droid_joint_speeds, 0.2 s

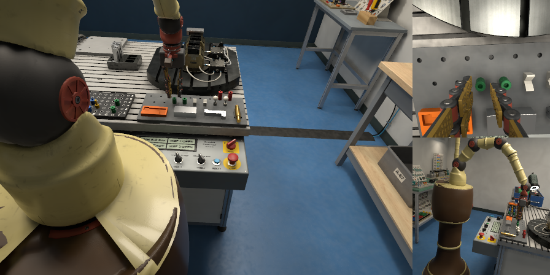R joints 21 35 34 76 0 35 -7, 617 -224 972, 0 0 -100, -23 -97 0, 28. Torso joints 410. Base. Camera -250 -154 1505, 72 -18 -67, -21 -98 4

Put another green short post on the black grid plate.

[0.00, 0.03, 0.00, -0.02, 0.00, -0.02, 0.00, 0.79, 0.000, 0.000, 0.000, 0.00]
